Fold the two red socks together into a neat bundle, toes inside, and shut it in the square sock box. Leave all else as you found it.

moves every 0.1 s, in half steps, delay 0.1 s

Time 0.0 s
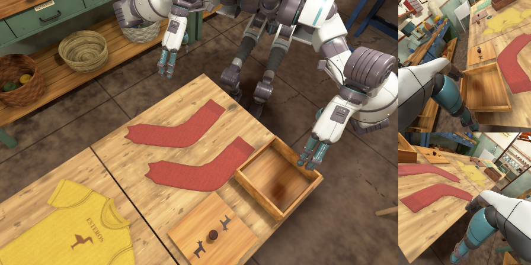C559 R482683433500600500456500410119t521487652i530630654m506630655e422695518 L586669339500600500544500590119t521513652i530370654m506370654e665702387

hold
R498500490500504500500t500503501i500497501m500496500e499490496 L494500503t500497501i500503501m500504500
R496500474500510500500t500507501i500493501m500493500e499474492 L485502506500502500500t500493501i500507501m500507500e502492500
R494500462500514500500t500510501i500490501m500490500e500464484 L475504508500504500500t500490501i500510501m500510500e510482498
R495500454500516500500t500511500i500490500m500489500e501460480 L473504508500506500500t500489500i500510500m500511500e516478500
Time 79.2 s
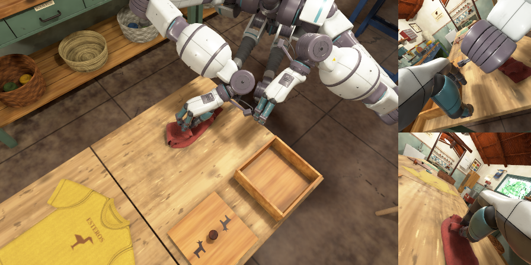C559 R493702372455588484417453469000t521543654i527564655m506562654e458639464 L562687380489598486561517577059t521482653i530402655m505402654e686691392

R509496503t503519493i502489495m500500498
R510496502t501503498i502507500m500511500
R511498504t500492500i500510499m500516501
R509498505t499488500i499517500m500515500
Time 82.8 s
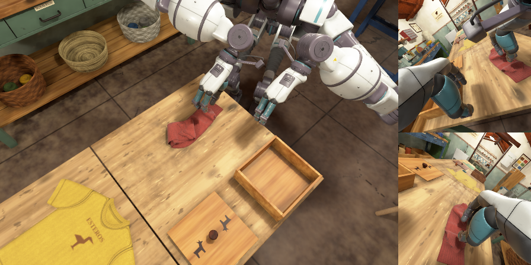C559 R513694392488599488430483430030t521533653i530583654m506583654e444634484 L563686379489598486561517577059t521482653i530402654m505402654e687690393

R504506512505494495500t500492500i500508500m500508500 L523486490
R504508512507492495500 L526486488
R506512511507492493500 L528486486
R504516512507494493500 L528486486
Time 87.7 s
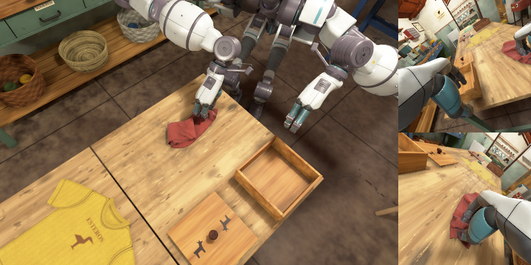C559 R512709394498600498438497421013t521539653i530573655m506572654e438646486 L584680369489598486561517577059t521482653i530402654m505402654e708686406

R495508495t500506500i500495500m500495500
R497506496t500506499m500496500
Rt501507499i500495500m500495500
Rt501502499i500495500m500495500
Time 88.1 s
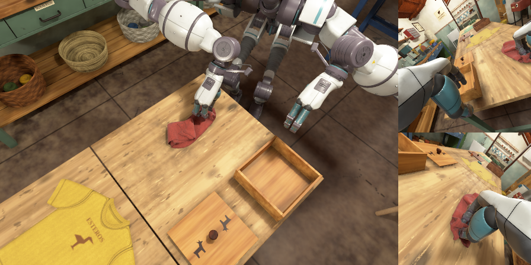C559 R511709393498600498438497421006t521541654i530568655m506567655e438646486 L584680369489598486561517577059t521482653i530402654m505402654e708686406

Ri500494500m500494500
Rt501505499m500499499
Rt501516496i499492496m501496497
Rt503526492i499486494m501493496
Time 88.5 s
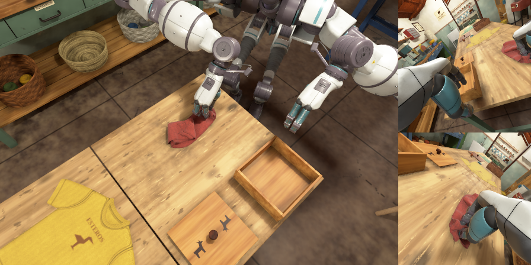C559 R511709393498600498438497421004t521540654i530564655m505565655e438646486 L584680369489598486561517577059t521482653i530402654m506402654e708686406

R500506500t504533488i499482491m501490495
hold
hold
Ri497483492
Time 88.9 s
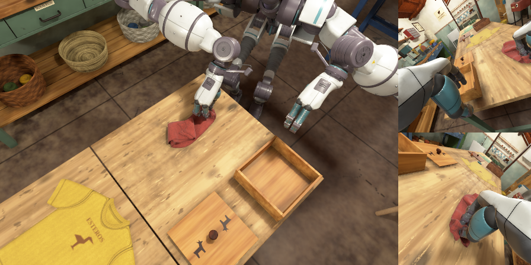C559 R511709393498600498438497421001t521543654i532563654m506565655e438646486 L584680369489598486561517577059t521482653i530402654m505402654e708686406

R498506500
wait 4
R500496498
R500492498502500500500
R497488496
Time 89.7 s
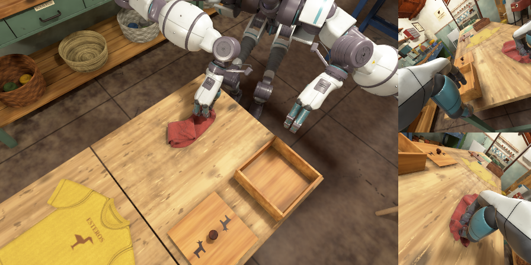C559 R511708393498600498438498421001t521543654i532563654m506565655e438645486 L584680369489598486561517577059t521482653i530402654m505402654e708686406

R495480497502500500500
R495474495504502497500
R493472491504504497500
R490472485504508497500
